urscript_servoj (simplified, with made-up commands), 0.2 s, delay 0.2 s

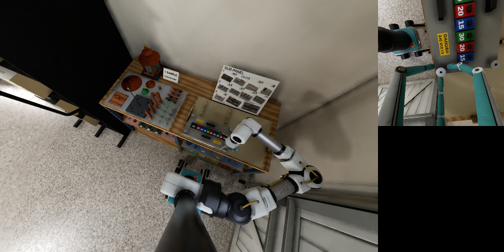R joints 83 55 -77 127 -93 98 -68, 366 -161 89, 0 -1 -100, 76 -65 0, 38, tips 0 -25 199, 22 13 200, -22 12 199. Torso joints 310. Base. Camera 88 12 990, 35 14 -93, 36 -93 -1
servoj([1.4505, 0.9636, -1.3405, 2.2233, -1.6153, 1.7059, -1.1917])
rq_move(200)
set_thumb([0.000, -0.025, 0.199])
set_index([0.022, 0.013, 0.200])
set_middle([-0.022, 0.012, 0.199])
set_torso([0.310])
set_base([0.000, 0.000, 0.0000])

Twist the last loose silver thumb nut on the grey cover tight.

servoj([1.4608, 0.9708, -1.3503, 2.2271, -1.6149, 1.6944, -2.2641])
rq_move(201)
